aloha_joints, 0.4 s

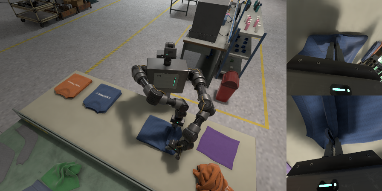R joints 99 -20 -111 84 -69 13 36, 415 109 859, -2 -4 -100, -36 -93 4, 8. L joints 93 7 -124 56 -37 48 -43, 618 33 858, -23 -53 -82, -29 -77 57, 6. Torso joints 697. Base. Camera 1170 -142 2016, -69 -4 -72, -7 100 2
[1.618, 0.120, -2.158, 0.976, -0.652, 0.846, -0.751, 0.06, 1.733, -0.354, -1.936, 1.470, -1.201, 0.220, 0.627, 0.07, 0.697, 0.000, 0.000, 0.000]

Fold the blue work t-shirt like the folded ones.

[1.610, 0.127, -2.179, 0.948, -0.644, 0.872, -0.772, 0.05, 1.717, -0.352, -1.937, 1.458, -1.170, 0.182, 0.621, 0.07, 0.697, 0.000, 0.000, 0.000]
